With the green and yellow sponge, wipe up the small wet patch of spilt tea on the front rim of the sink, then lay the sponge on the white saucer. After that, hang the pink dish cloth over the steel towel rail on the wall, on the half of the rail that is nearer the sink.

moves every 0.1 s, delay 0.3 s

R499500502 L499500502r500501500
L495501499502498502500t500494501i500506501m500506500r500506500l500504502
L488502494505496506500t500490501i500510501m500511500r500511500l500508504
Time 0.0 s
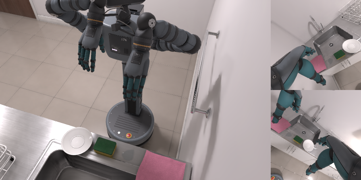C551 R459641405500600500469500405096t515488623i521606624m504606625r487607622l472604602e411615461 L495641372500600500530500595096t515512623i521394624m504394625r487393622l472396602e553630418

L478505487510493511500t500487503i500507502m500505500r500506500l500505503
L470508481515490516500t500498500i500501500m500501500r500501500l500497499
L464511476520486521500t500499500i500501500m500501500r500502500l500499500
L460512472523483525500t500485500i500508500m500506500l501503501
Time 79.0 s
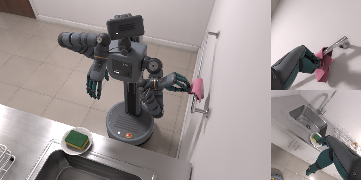C551 R459686405500600500469500405096t515488623i521606624m504606625r487607622l472604602e411659461 L559687404593532481468595506000t516459624i521447627m503449625r487453621l472451609e530755418

hold
hold
hold
hold
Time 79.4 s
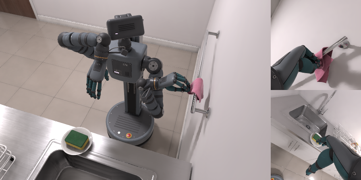C551 R459686405500600500469500405096t515488623i521606624m504606625r487607622l472604602e411659461 L559687404593532481468595506000t516459624i521447627m503449625r487453621l472451609e530755418

hold
L500507501
L501514501
L501516501
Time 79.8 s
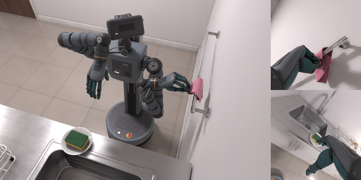C551 R459686405500600500469500405096t515488623i521606624m504606625r487607622l472604602e411659461 L559687404593532481468595506000t516459624i521447627m503449625r487453621l473451609e530755418

L501514501
L501509501
hold
hold
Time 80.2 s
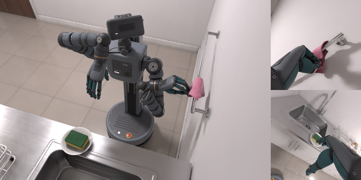C551 R459686405500600500469500405096t515488623i521606624m504606625r487607622l472604602e411659461 L559693404593532481468595506000t516459624i521447627m503449625r487453621l473451609e532759422

hold
hold
hold
hold
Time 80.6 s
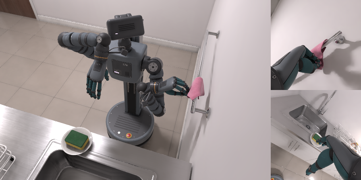C551 R459686405500600500469500405096t515488623i521606624m504606625r487607622l472604602e411659461 L559695404593532481468595506000t516459624i521447627m503449625r487453621l472451609e533761425

Lt504468483i498523490m502508496r500498501l499498500
Lt501486493i499507496m501497498r500491501l497491501
Lt500509500i500490500m501488500r500482501l499482501
Lt499518501i500485500m500483501r500480500l500481500
Lt500520501i500481499m500483500
Lt500512501i500490499m500491500r500493499l501493499
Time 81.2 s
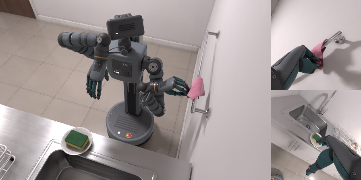C551 R459686405500600500469500405096t515488623i521606624m504606625r487607622l472604602e411659461 L559695404593532481468595506001t515460623i521444626m504444625r487444622l470442610e533761425

Lt500503500i500497499m500497500l501496499
Li500502500
L499499501m500501500r500499500
L499498501i500501500
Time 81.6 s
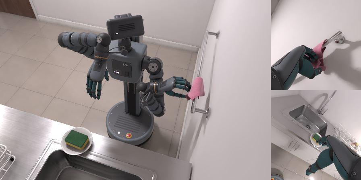C551 R459686405500600500469500405096t515488623i521606624m504606625r487607622l472604602e411659461 L559695404593532481468595506035t515478624i521428626m504429625r487430622l472429609e533761425

L499497502
L498496502
L494496503
L487498505
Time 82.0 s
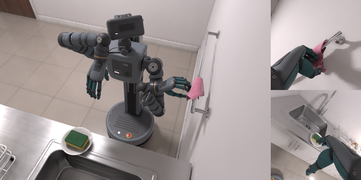C551 R459686405500600500469500405096t515488623i521606624m504606625r487607622l472604602e411659461 L559694404593532481468595506033t515477624i521430626m504430625r487429622l472427609e533761424

L479500507
L473500507e481497496
L466502505e478497497
L460504501e473498499
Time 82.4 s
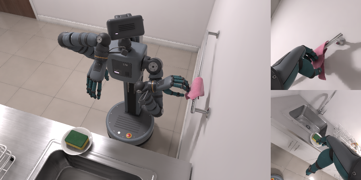C551 R459686405500600500469500405096t515488623i521606624m504606625r487607622l472604602e411659461 L554693406593532481468595506032t515477624i521430625m504430625r487429622l472427609e528760423

L462505499e475498501
L471504499
L483503500
L493501501
